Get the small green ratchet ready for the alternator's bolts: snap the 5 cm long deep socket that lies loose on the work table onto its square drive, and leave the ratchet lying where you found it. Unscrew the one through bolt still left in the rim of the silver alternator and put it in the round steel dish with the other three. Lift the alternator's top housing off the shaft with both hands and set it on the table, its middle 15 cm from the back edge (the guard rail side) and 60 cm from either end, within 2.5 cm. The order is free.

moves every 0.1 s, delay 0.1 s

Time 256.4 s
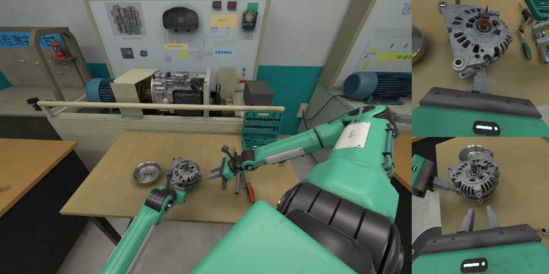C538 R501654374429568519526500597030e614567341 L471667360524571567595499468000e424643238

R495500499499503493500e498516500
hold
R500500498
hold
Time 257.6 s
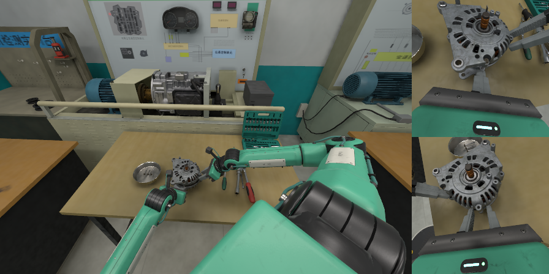C538 R491660377436574518527500596030e610587341 L471667360524571567595499468000e424643238

R500499499
hold
hold
R500499498500500500470
R500499497
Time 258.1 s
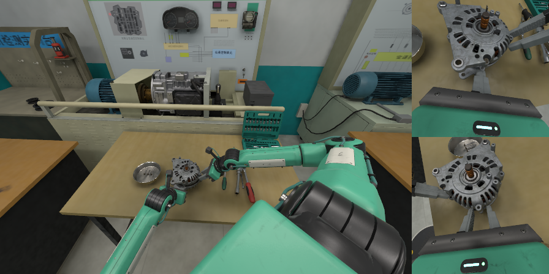C538 R491660377436574518528500596028e610587341 L471667360524571567595499468000e424643238

hold
hold
hold
L499498501
L498498504
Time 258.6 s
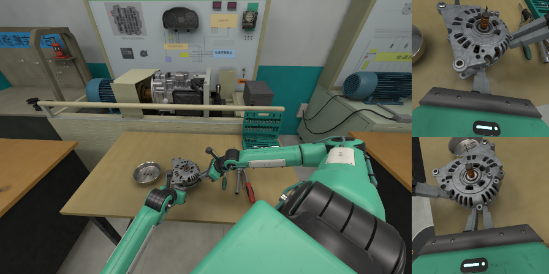C538 R491660377436574518528500596013e610587340 L471667360524571567595499468000e424643238

L499499505
L501499503
L503499500
L506499498
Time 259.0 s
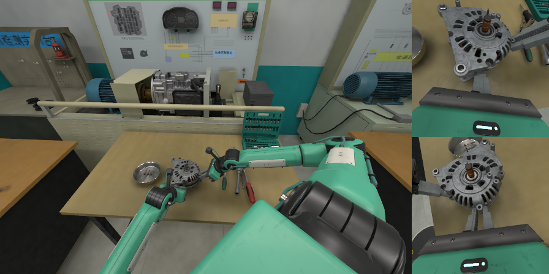C538 R491660377436574518528500596013e610587340 L471667362523571567595499468000e424642239

L508499497
L508499497
L505498496
L502498496
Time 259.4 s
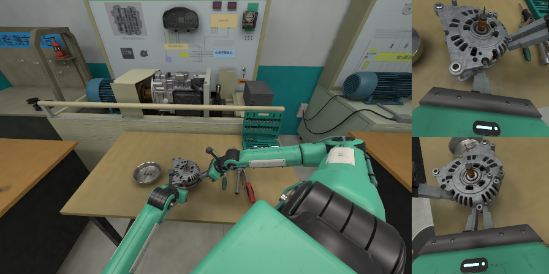C538 R491660377436574518527500596013e610587341 L473667361523571567595499468000e426642239

L497499497
L495500499
L494499501
L494499501
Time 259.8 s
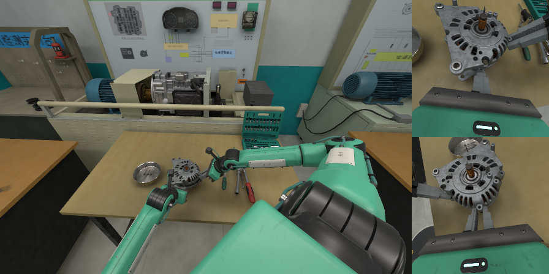C538 R491660377436574518527500596013e610587340 L472667361524571567595499468000e425643239

L496499502
L500499503
L504498501
L506498498
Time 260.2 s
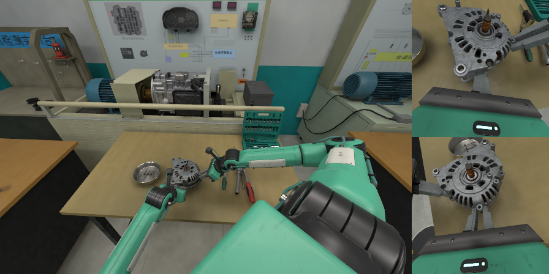C538 R491660377436574518527500596013e610587340 L471667362523571567595499468000e424642240

L508498497
L508498497
L506499496
L504499495
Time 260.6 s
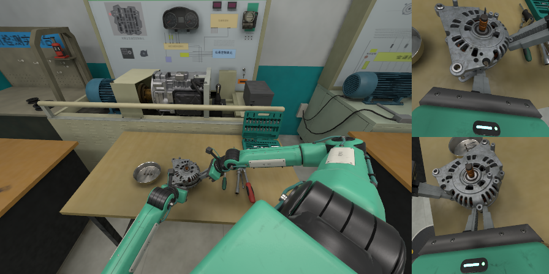C538 R491660377436574518527500596013e610587340 L473667361523571567595499468000e426642239

L499498497
L495499499
L493499500
L494499501
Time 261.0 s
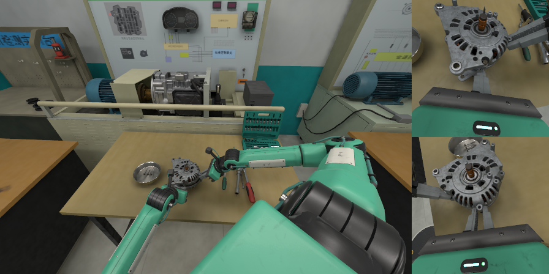C538 R491660377436574518528500596013e610587340 L472667361524571567595499468000e425642239

L497499502
L500499503
L503498501
L505498498
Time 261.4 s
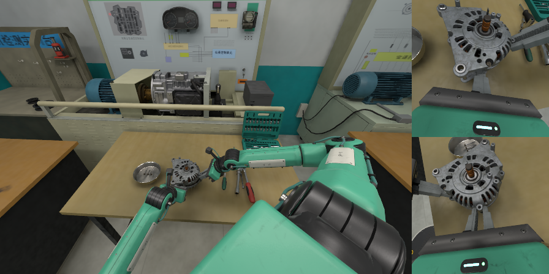C538 R491660377436574518528500596013e610587340 L471667362523571567595499468000e424642240

L508498497
L509498497
L506498496
L504498494
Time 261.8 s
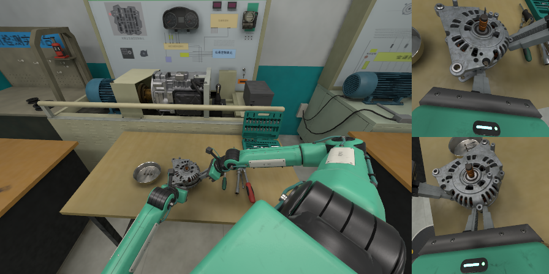C538 R491660377436574518527500596013e610587340 L473667362523571567595499468000e425642239

L499499495
L496500497
L495499498
L494499498
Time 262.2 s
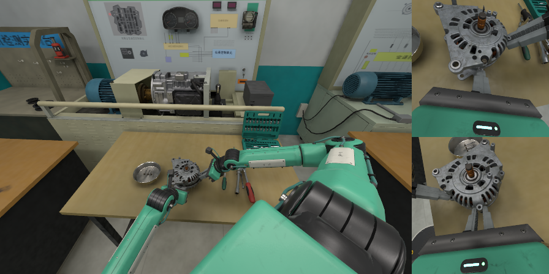C538 R491660377436574518528500596013e610587340 L473667360524571567595499468000e425643238

hold
hold
L500498499
hold
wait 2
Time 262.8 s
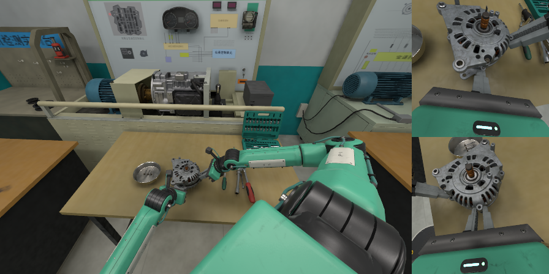C538 R491660377436574518528500596013e610587340 L471667360524571567595499468000e424643238

L501499500500500501514
L502499500
hold
L501499499
L502500503
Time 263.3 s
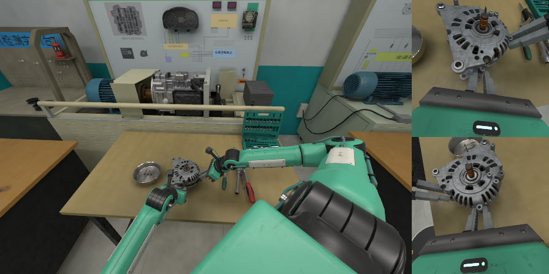C538 R491660377436574518528500596013e610587340 L472667361523571567595500468014e424642238

L503500505
L502499503
hold
hold
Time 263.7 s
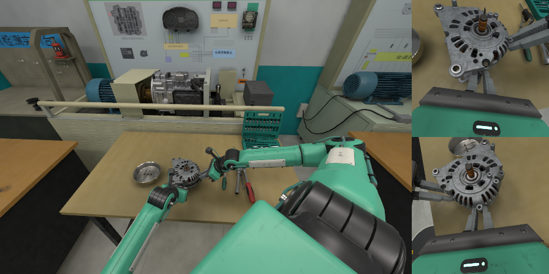C538 R491660377436574518528500596013e610587340 L473668362523571567595500468014e425642240

L500499499501500499497
hold
L500499499500500500500
L500499499500500501497
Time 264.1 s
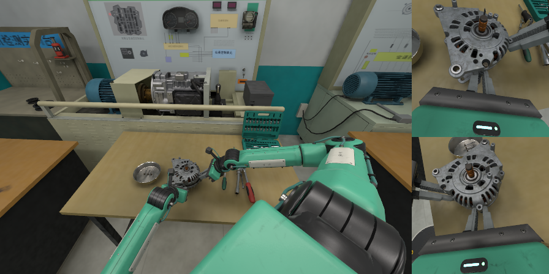C538 R491660377436574518528500596013e610587340 L473668362523570567595499468011e425642240

hold
L499499499500500500497
hold
hold
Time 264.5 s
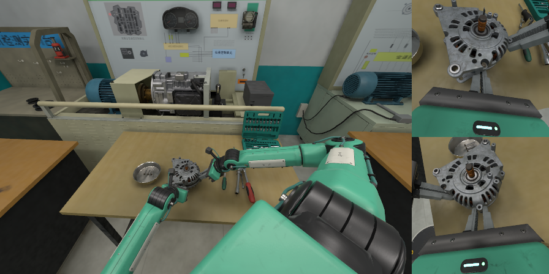C538 R491660377436574518528500596013e610588340 L473668362523571567594500467003e425642240

R501498499
hold
L499499499500500500507
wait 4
L499498499
L499496499
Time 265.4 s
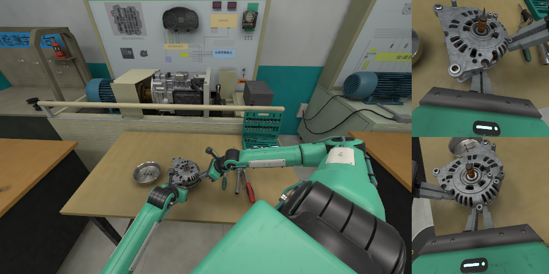C538 R491660377436574518528500596013e610587340 L473668362524571566594499467003e425642240

L499495499
L499494499
hold
hold
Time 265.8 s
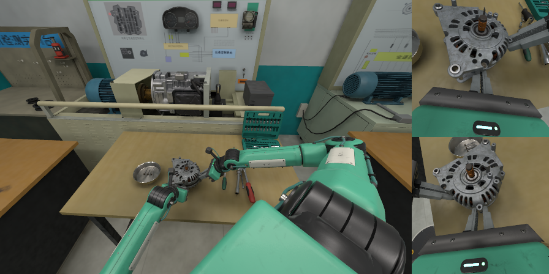C538 R491660376435574518527501596013e610587340 L473667362524572566594499467004e425641240

hold
L499494499502499500515
L499495499502499500505
L500497498501500500497
L501499499
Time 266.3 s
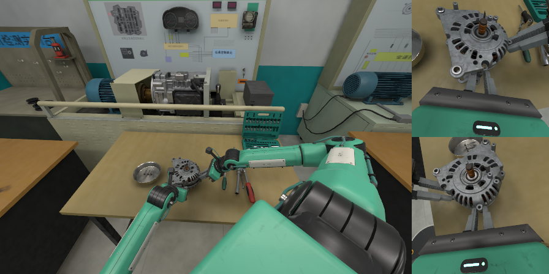C538 R491660377436574518527500596013e610587341 L473666362523571567595500468009e425642240

L500499500500500500497
L500499499
hold
hold
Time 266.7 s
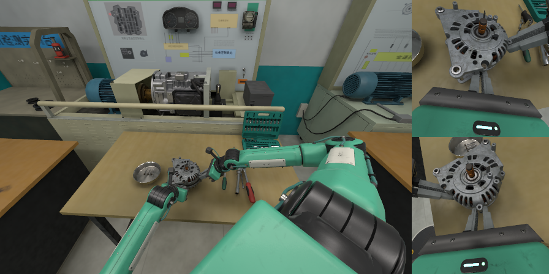C538 R491660377436574518527500596013e610587340 L473666362523571567595500467006e425642240

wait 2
L499500496500500500504
L498502494500500500494
L498502495
L496501498
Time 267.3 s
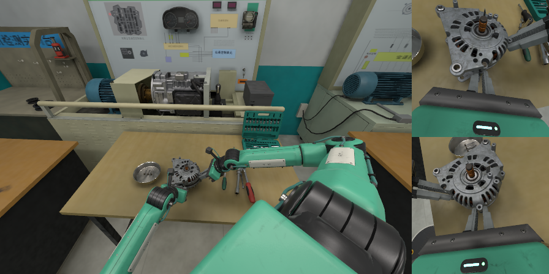C538 R491660377436574518527500596013e610587340 L472667361523571567594499467000e424642239

L496499499
L497499500
hold
hold
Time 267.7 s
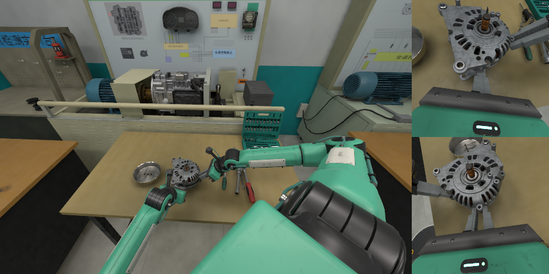C538 R491660377436574518527500596013e610587341 L471667361523571567595500467000e424642239

hold
L500498501
L501498503
L504499501
L506499498
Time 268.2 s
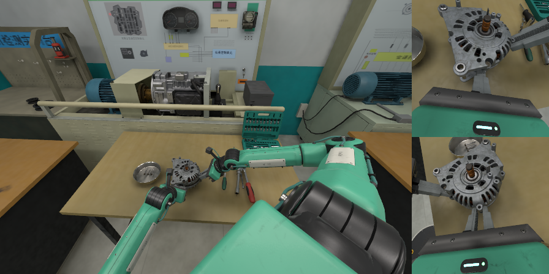C538 R491660377436574518527500596013e610587341 L471667362523571567595500467000e424642240

L507499497
L507499497
L506499496
R500499498 L504499494
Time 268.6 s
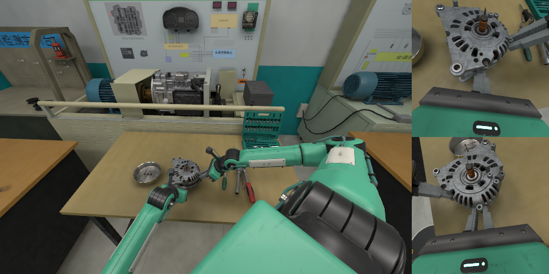C538 R492660377436574518527500596013e610587341 L473667362523571567595500468000e425642240

L499499495
L496499497
L495499498
L494499498
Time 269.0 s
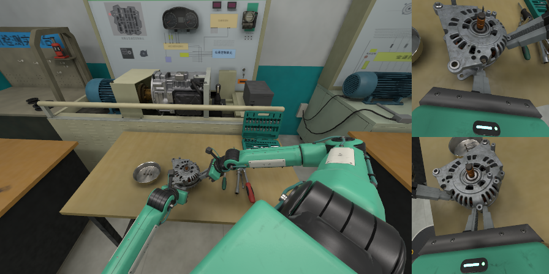C538 R491660377435574518527500596013e610587340 L473667360523571567595500468000e424643238

hold
hold
hold
L499498501
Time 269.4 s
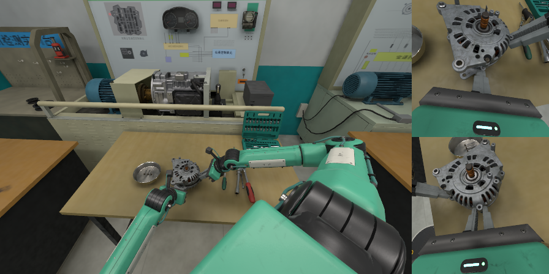C538 R491660377436574518527500596013e610587340 L471667360523571567595500467000e423642238

L498499504
L499499505
L501499504
hold
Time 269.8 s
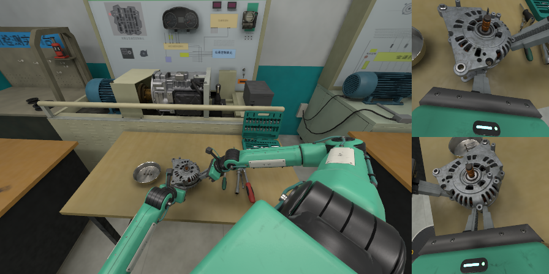C538 R491660377436574518527500596013e610587340 L471667362523571567595500467000e424642239

hold
hold
L501499499
L502499499
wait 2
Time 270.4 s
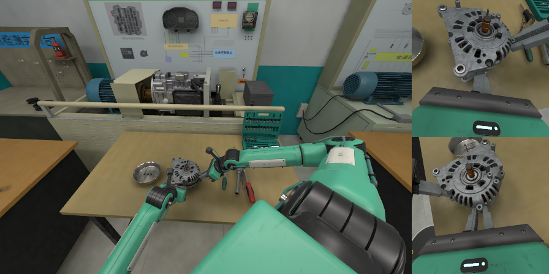C538 R491660377436574518527500596013e610587340 L471667363523571567595500468000e424641240

hold
hold
L503499498
hold
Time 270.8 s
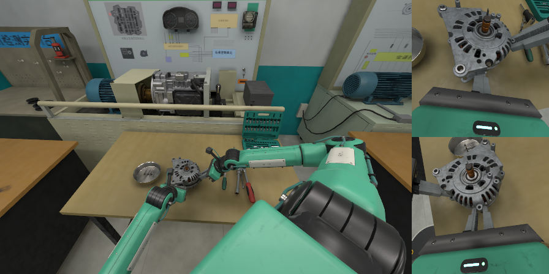C538 R491660377436574518527500596013e610587340 L471667362523571567595500468000e424641240

hold
hold
L502499499
L503499499
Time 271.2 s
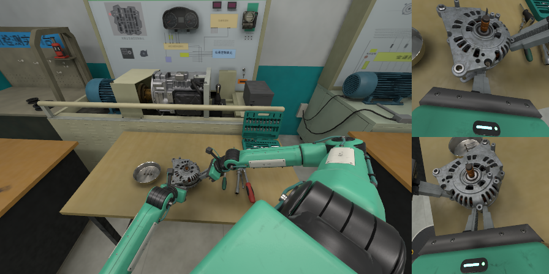C538 R491660377436574518527500596013e610587340 L472667362523571567595500468000e424642240

hold
hold
hold
L503499499
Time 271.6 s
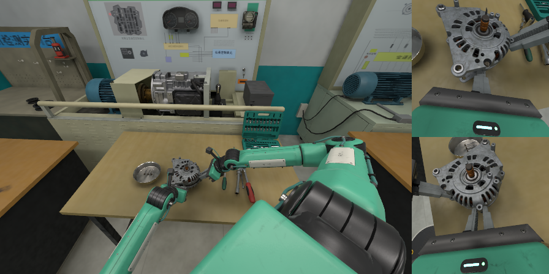C538 R491660377436574518527500596013e610587340 L472667362523571567595500468000e425642240

hold
L503499498
hold
hold
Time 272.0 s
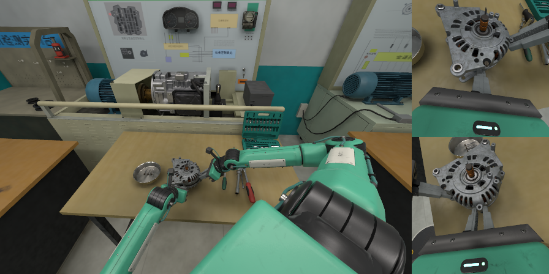C538 R491660377436574518527500596013e610587340 L472667362523571567595500468000e425642240

hold
L503498499
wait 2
L504498499
L505498498
hold
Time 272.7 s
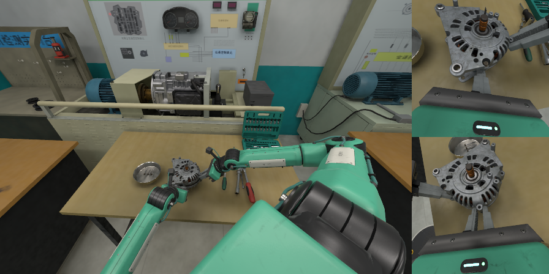C538 R491660377436574518527500596013e610587340 L473667362522571567595500468000e425642240

hold
hold
hold
L505498498e505501500
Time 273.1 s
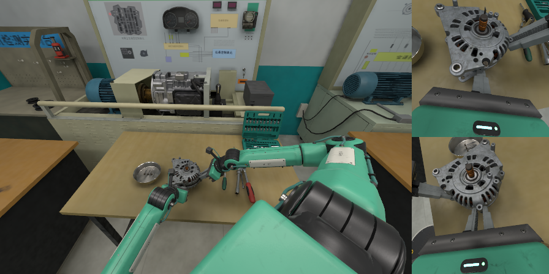C538 R492660377436574518527500596013e610587340 L473667362522571567595500468000e425642239

hold
L505498499
hold
L502499500
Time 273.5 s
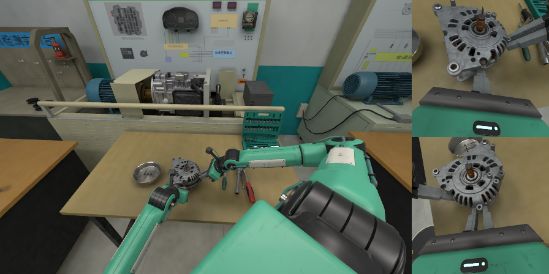C538 R491660377436574518527500596013e610587341 L474667361523571567595500468000e426643239

hold
L501499498
L499499496
L497499497
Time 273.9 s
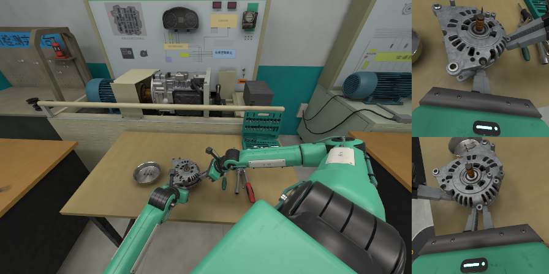C538 R491660377436574518528500596013e610587340 L474667361523571567595500468000e426643239

L494499499
L493499501
L494499501
L497499502
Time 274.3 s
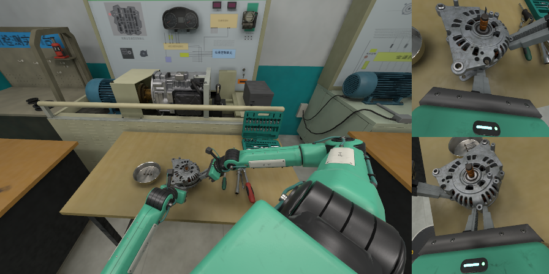C538 R491660377436574518528500596013e610587340 L471667361523571567595500467000e424642239

L500499502
L503498501
L505498498
L508498497
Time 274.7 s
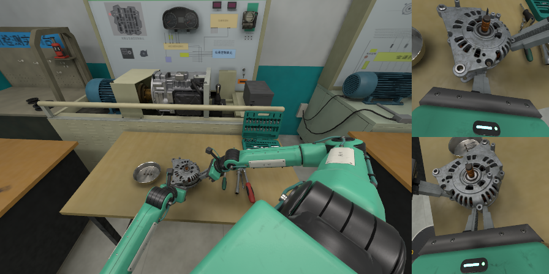C538 R491660377436574518528500596013e610587340 L471667362523571567595500468000e425642239

L508499497
L505499496
L503498495
L498499497
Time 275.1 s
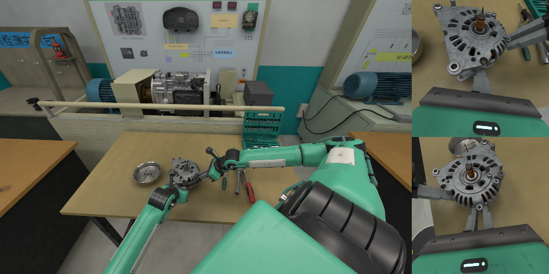C538 R491660377436574518528500596013e610587340 L474667361523571567595500468000e426643239

L494499499
L493499501
L494499501
L497499502
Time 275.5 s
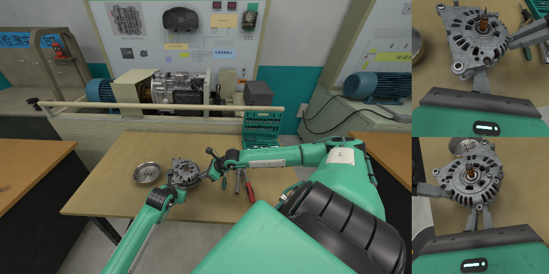C538 R491660377436574518528500596013e610587340 L472667361523571567595500467000e425642239

L500499503
L503498501
L505498498
L508498497
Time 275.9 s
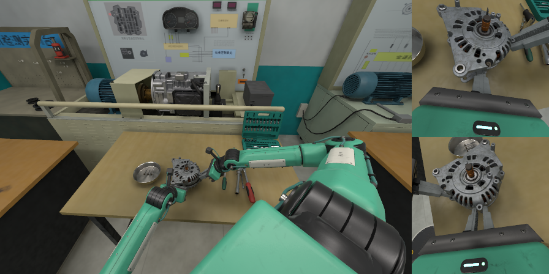C538 R491660377436574518527500596013e610587340 L471667362523571567595500468000e425642240

L508498496
L505498496
L502499496
L498499497
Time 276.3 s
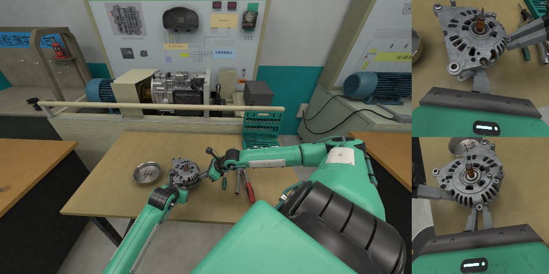C538 R491660377436574518528500596013e610587340 L474667361523571567595500467000e426643239

L494499499
L493499500
L494499501
L497499502
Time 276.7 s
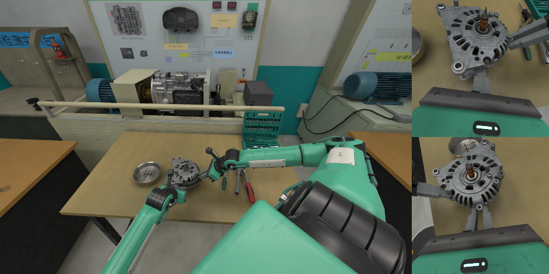C538 R491660377436574518528500596013e610587340 L471667361523571567595500467000e425642239

L500499503
L503499501
L505498498
L508498497
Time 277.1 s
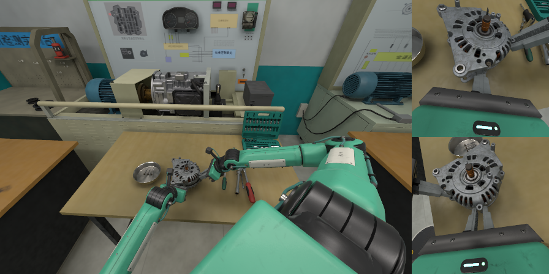C538 R491660377436574518528500596013e610587340 L471667362523571567595500468000e425642240

L508498497
L506499495
L503499495
L497499497
